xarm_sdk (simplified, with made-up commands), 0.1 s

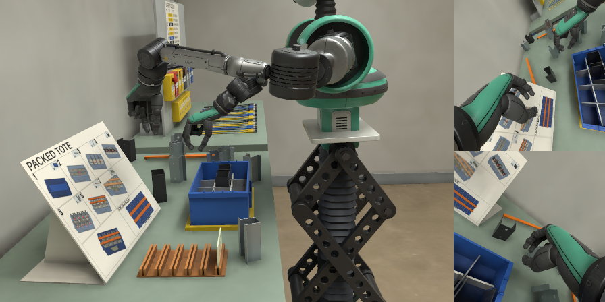R 410 3 149, 19 -1 -98, 98 -2 19, 13, tips 15 33 124, 24 61 125, 6 60 125, -10 40 66, -21 39 60. L 484 265 264, 1 0 -100, -51 86 -1, 24, tips 15 -27 124, 24 -67 125, 6 -66 125, -10 -40 66, -22 -39 59. Base. Camera 215 1448 507, 7 -97 -25, -100 -6 -4
right.set_servo_cartesian([410.2, 3.1, 148.7, 168.8, 0.2, 88.6])
right.set_gripper_position(112)
right.move_thumb(14.8, 32.8, 124.1)
right.move_index(24.0, 60.6, 125.3)
right.move_middle(5.9, 60.4, 125.4)
right.move_ring(-9.8, 40.4, 65.8)
right.move_little(-21.2, 38.8, 59.6)
left.set_servo_cartesian([483.6, 265.3, 263.8, -179.7, 0.2, -149.6])
left.set_gripper_position(213)
left.move_thumb(15.2, -27.3, 124.1)
left.move_index(23.9, -66.6, 125.2)
left.move_middle(6.4, -66.1, 125.3)
left.move_ring(-10.1, -40.1, 65.6)
left.move_little(-21.8, -39.5, 59.5)
base.move(0.0, 0.0, 0.0)

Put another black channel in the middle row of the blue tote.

right.set_servo_cartesian([417.0, -5.6, 149.3, 168.8, 0.3, 88.1])
right.set_gripper_position(133)
right.move_thumb(14.8, 30.8, 124.1)
right.move_index(24.0, 62.6, 125.3)
right.move_middle(5.9, 62.4, 125.4)
right.move_ring(-9.8, 40.4, 65.1)
right.move_little(-20.9, 38.8, 59.7)
left.set_servo_cartesian([484.3, 265.1, 263.6, -179.7, 0.2, -149.6])
left.move_thumb(15.2, -27.0, 124.1)
left.move_index(23.8, -66.6, 125.2)
left.move_middle(6.3, -66.2, 125.3)
left.move_ring(-10.1, -40.0, 64.9)
left.move_little(-20.7, -38.8, 59.7)
base.move(-0.2, 0.1, 0.0)
